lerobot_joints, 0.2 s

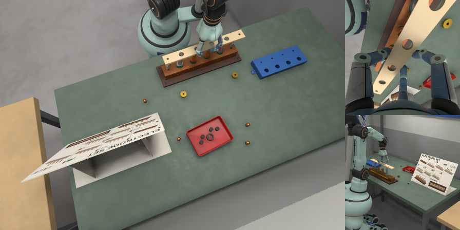R joints -26 -16 123 -4 63 17, 259 125 150, -2 1 -100, 98 18 -2, 46, tips 0 -36 147, 24 17 145, -23 16 145. Torso joints 166. Base. Camera 717 -91 760, -30 4 -95, 19 98 -2
{"j1.pos": -26.0, "j2.pos": -15.5, "j3.pos": 123.1, "j4.pos": -4.0, "j5.pos": 63.4, "j6.pos": 17.1, "grip.pos": 33, "thumb_x.pos": 0.0, "thumb_y.pos": -36.4, "thumb_z.pos": 146.8, "index_x.pos": 23.9, "index_y.pos": 16.6, "index_z.pos": 145.1, "middle_x.pos": -22.8, "middle_y.pos": 16.3, "middle_z.pos": 144.9, "t1.pos": 165.8, "forward.pos": 0.0, "left.pos": 0.0, "turn_left.pos": 0.0}

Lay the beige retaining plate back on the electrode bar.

{"j1.pos": -26.5, "j2.pos": -16.4, "j3.pos": 124.0, "j4.pos": -4.0, "j5.pos": 64.2, "j6.pos": 17.6, "grip.pos": 22, "thumb_x.pos": 0.0, "thumb_y.pos": -22.9, "thumb_z.pos": 143.5, "index_x.pos": 19.6, "index_y.pos": 6.9, "index_z.pos": 142.4, "middle_x.pos": -19.4, "middle_y.pos": 7.8, "middle_z.pos": 142.8, "t1.pos": 165.8, "forward.pos": 0.1, "left.pos": 0.1, "turn_left.pos": 0.0}
